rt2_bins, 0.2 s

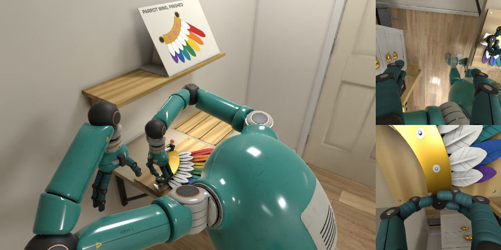R 367 51 46, 0 1 -100, -100 9 0, 13, tips 0 -18 129, 12 6 127, -12 20 132. L 300 287 235, 0 0 -100, 0 -100 0, 126, tips 0 75 145, 12 -74 147, -12 -74 147. Base. Camera -172 605 774, 50 -69 -53, -82 -58 -2

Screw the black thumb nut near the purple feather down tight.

0 128 129 129 129 128 62 255 128 130 128 128 128 129 128 126 127 128 128 128 128 128 128 0 128 128 128 128 128 128 128 128 128 128 128 128
